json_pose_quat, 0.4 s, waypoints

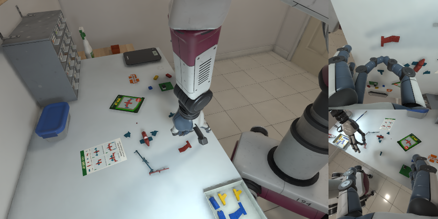R 559 -59 986, 6 75 -66, 97 -19 -12, 126, tips 0 -75 145, 23 74 147, 0 74 147, -23 74 147. L 443 236 807, 15 -25 -96, 67 74 -9, 0, tips 0 8 144, 23 -78 145, 0 -4 146, -23 -78 145. Camera 290 632 1309, 37 -63 -68, -88 -48 -4
{"right": {"position": [0.559, -0.059, 0.986], "rotation": [0.304, -0.719, -0.559, -0.280], "gripper": 0.126, "thumb": [0.000, -0.075, 0.145], "index": [0.023, 0.074, 0.147], "middle": [0.000, 0.074, 0.147], "ring": [-0.023, 0.074, 0.147]}, "left": {"position": [0.443, 0.236, 0.807], "rotation": [0.117, 0.348, 0.926, -0.090], "gripper": 0.000, "thumb": [0.000, 0.008, 0.144], "index": [0.023, -0.078, 0.145], "middle": [0.000, -0.004, 0.146], "ring": [-0.023, -0.078, 0.145]}}

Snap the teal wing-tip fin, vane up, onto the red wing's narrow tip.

{"left": {"position": [0.462, 0.217, 0.811], "rotation": [0.104, 0.217, 0.968, -0.069], "gripper": 0.013, "thumb": [0.000, 0.018, 0.145], "index": [0.023, -0.098, 0.132], "middle": [0.000, -0.016, 0.147], "ring": [-0.023, -0.099, 0.132]}}
